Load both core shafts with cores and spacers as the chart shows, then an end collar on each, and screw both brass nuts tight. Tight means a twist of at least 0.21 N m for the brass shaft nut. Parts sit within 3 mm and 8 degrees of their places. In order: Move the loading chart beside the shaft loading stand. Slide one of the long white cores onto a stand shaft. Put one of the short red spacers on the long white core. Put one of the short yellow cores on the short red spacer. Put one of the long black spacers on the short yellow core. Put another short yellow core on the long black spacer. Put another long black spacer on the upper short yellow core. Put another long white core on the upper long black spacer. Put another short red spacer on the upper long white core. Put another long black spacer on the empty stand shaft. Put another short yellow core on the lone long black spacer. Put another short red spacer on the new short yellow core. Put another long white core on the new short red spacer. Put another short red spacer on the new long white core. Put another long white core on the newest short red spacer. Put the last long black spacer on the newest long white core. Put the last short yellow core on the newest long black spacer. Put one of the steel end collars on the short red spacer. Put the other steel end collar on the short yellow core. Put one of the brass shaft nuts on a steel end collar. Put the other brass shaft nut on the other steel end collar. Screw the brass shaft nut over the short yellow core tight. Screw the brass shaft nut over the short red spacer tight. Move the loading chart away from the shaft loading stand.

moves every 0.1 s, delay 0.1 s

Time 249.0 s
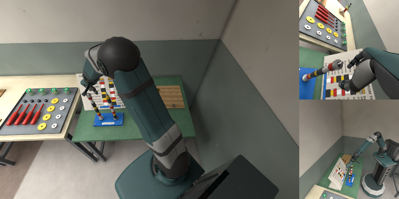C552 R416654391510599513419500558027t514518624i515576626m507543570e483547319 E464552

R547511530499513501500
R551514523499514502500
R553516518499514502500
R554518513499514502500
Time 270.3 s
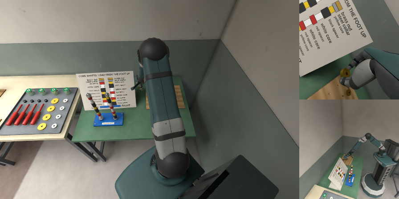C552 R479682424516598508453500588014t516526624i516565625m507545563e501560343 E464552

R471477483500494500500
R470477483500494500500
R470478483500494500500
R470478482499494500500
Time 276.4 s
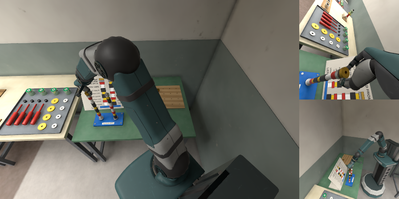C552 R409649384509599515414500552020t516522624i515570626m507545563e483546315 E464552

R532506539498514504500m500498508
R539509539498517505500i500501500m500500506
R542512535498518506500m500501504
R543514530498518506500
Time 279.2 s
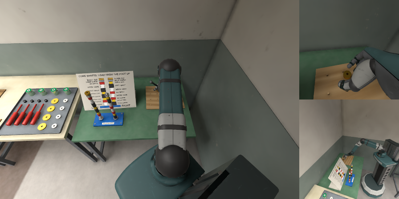C552 R516712452458585531561501579027t515518624i515576626m507544574e522595364 E464552

hold
hold
hold
R500503507
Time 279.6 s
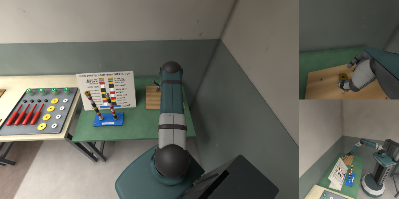C552 R519713453458585532562500579027t515518624i515576626m507544574e523596364 E464552

R499508512
R498517509
R499522503
R500522500
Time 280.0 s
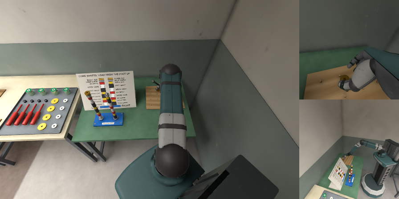C552 R518718456458585532562501579027t515518624i515576626m507544574e522604365 E464552

R501518500
R501511500
hold
hold
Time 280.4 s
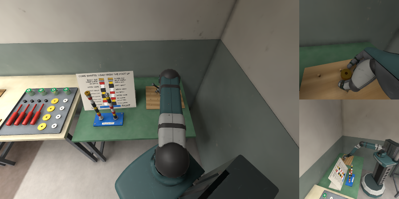C552 R518725456458585532562501579027t515518624i515576626m507544574e522608366 E464552

hold
Rt500505500i500494500
R500500500
Ri500494500
Rt500504500i500493500
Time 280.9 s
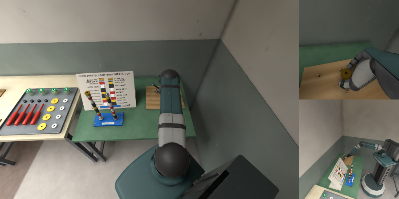C552 R518725456458585532562500579021t516521624i515571626m507544574e522608366 E464552

Rt500504500i500494500
Ri500493500
Rt499500500i500497499
Rt500505499i501493498m500500499
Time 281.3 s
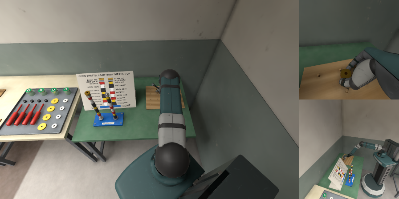C552 R518725456458585532562500579016t516524625i515566626m507544574e522608366 E464552

Rt500510498i501489497m500500497
Rt501514496i502487496
Rm500500497
Rt501514497i502487496m500500497
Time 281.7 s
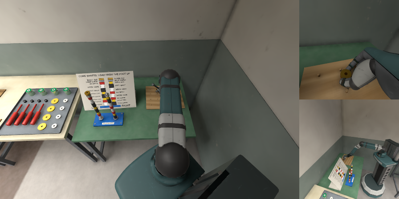C552 R518725456458585532562500579014t515525624i515564625m507544572e522608366 E464552

Rm500500497
Rm500500497
hold
Rt502514497m500500497
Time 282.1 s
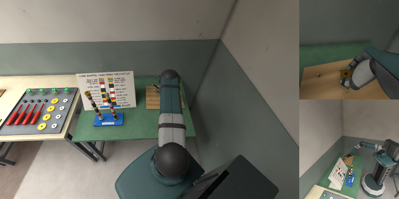C552 R518725456458585532562500579014t515525624i515564625m507544567e522608366 E464552

hold
Rm500500497
hold
R500498500m500501498
R500490500
R499480499
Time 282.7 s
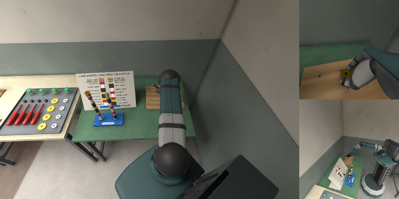C552 R518724456458585532562500579014t515525624i515564625m507545564e522607366 E464552

R494472495500499500500
R488467491500498500500
R483467486500497500500
R480470483499497500500
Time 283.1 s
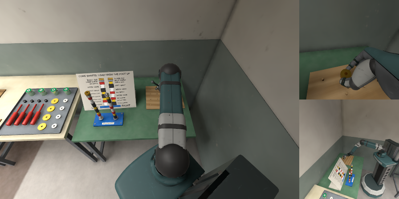C552 R515712454458585532560500580014t515525624i515564625m507545563e520594363 E464552

R477473481499496500500
R475476479500496500500
R474477479500496500500
R474477479500495500500
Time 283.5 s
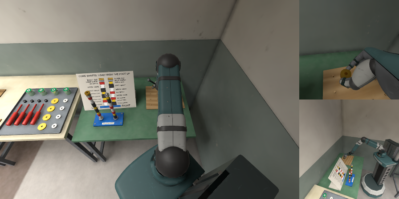C552 R506701445456585530556500583014t515525624i515564625m507545563e516581359 E464552

R474477479499495500500
R473478479499495500500
R473478478500495500500
R473478478500495500500
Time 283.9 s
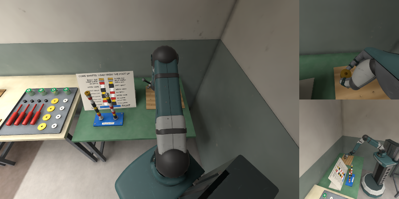C552 R496691436454585526550500587014t515525624i515564625m507545563e511570353 E464552

R473477478500495500500
R474478479499495500500
R474478479499495500500
R474478479500495500500
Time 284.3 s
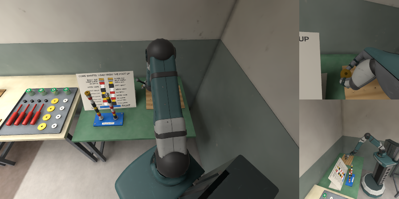C552 R486682427453585523544500590014t515525624i515564625m507545563e507560345 E464552

R474478479500494500500
R474478478500494500500
R474477478499494500500
R473477479499494500500
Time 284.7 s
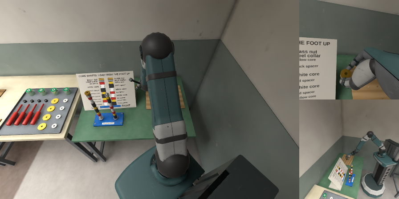C552 R476673417451585519536500593014t515525624i515564625m507545563e504552336 E464552

R473477479500494500500
R473478478500494501500
R473478478500494500500
R473477478500493500500
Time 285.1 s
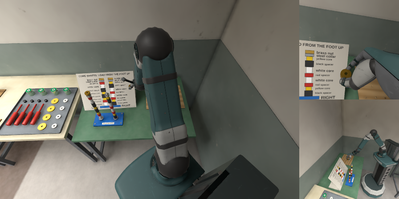C552 R465663408449585515528500596014t515525624i515564625m507545563e502545326 E464552

R474477478500493500500
R474477479499494500500
R473477479499493500500
R472478478500493500500
